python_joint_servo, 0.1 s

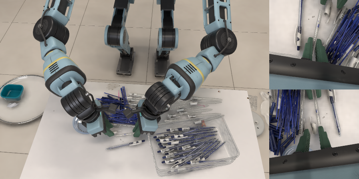R joints 109 13 -64 52 -100 80 -75, 696 -76 29, -12 39 -91, 97 26 -1, 23. L joints 103 11 -62 64 63 -73 -34, 689 20 15, 8 -35 -93, -97 -23 0, 9. Torso joints 5. Camera 1211 79 893, -63 -7 -77, -9 100 -2
right.servo_j([1.897, 0.233, -1.112, 0.906, -1.745, 1.398, -1.300])
right.gripper.move(0.023)
left.servo_j([1.794, 0.194, -1.088, 1.116, 1.100, -1.273, -0.601])
left.gripper.move(0.009)
torso.move(0.005)

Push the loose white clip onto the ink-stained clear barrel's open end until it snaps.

left.servo_j([1.804, 0.209, -1.079, 1.154, 1.105, -1.302, -0.579])
left.gripper.move(0.000)
